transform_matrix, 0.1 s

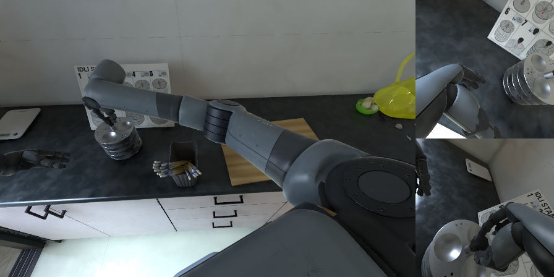R 715 91 199, 0 0 -100, 82 58 0, 13, tips 16 25 123, 25 67 125, 6 44 69, -13 41 61. L 625 273 149, -22 -79 -57, -81 -18 56, 96, tips 17 13 122, 29 -106 123, 6 -107 125, -18 -107 121. Camera 119 -33 657, 57 -28 -77, -44 -90 0
right matrix: -0.577 0.817 -0.002 0.715 0.817 0.577 -0.005 0.091 -0.003 -0.004 -1.000 0.199; gripper: 0.013; thumb: 0.016 0.025 0.123; index: 0.025 0.067 0.125; middle: 0.006 0.044 0.069; ring: -0.013 0.041 0.061
left matrix: 0.550 -0.806 -0.220 0.625 -0.585 -0.183 -0.790 0.273 0.597 0.563 -0.572 0.149; gripper: 0.096; thumb: 0.017 0.013 0.122; index: 0.029 -0.106 0.123; middle: 0.006 -0.107 0.125; ring: -0.018 -0.107 0.121

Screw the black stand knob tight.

right matrix: -0.403 0.915 -0.003 0.714 0.915 0.403 -0.004 0.091 -0.003 -0.004 -1.000 0.198; gripper: 0.000; thumb: 0.018 0.034 0.122; index: 0.024 0.057 0.122; middle: 0.006 0.044 0.066; ring: -0.013 0.041 0.059
left matrix: 0.549 -0.806 -0.220 0.625 -0.585 -0.183 -0.790 0.273 0.596 0.563 -0.572 0.149
